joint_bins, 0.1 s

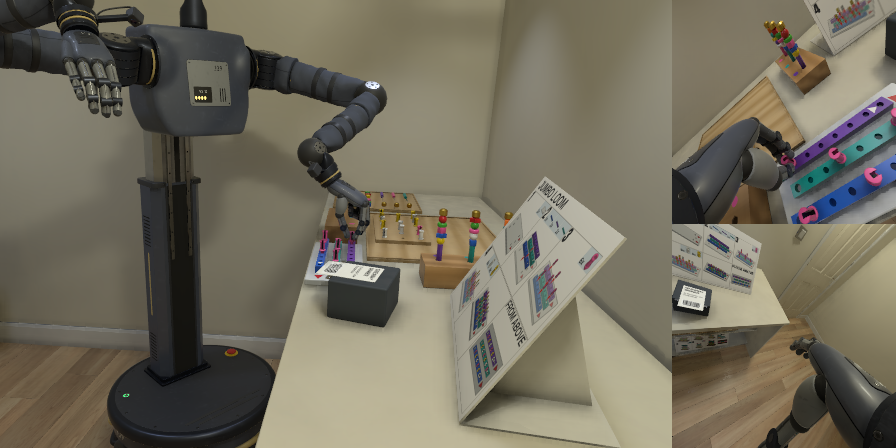R joints 67 97 -48 130 78 -77 46, 415 -400 352, 0 0 -100, 98 -18 0, 96, tips 15 -30 113, 21 123 113, 4 124 114, -13 124 110, -29 118 91. L joints 78 30 -112 106 39 -89 128, 509 152 60, 1 1 -100, -78 -63 -2, 3, tips 15 -36 124, 24 -55 125, 6 -54 126, -10 -42 59, -22 -41 53. Torso joints 750. Base. Camera 1311 -761 410, -66 70 -26, 72 69 4

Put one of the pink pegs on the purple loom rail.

128 128 128 128 128 128 128 255 128 128 128 128 128 128 128 128 128 128 128 128 128 128 128 128 128 128 128 128 127 129 0 128 128 128 128 128 128 128 128 128 128 128 128 128 128 128 128 128 128 128
